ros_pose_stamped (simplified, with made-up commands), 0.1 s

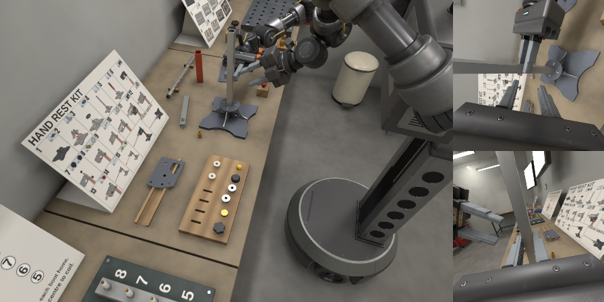R 610 78 189, 0 100 0, 100 0 0, 20. L 543 102 216, 82 -1 -57, -57 0 -82, 40. Base. Camera 364 856 771, 20 -61 -77, -95 -33 1
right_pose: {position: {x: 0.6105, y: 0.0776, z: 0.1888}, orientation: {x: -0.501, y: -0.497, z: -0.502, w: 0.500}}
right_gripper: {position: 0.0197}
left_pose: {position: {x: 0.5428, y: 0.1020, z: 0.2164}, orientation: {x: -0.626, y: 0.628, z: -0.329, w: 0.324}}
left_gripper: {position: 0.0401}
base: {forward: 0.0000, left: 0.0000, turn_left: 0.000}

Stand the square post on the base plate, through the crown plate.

right_pose: {position: {x: 0.6096, y: 0.0771, z: 0.1788}, orientation: {x: -0.500, y: -0.497, z: -0.503, w: 0.500}}
right_gripper: {position: 0.0002}
left_pose: {position: {x: 0.5426, y: 0.1019, z: 0.2166}, orientation: {x: -0.626, y: 0.628, z: -0.329, w: 0.325}}
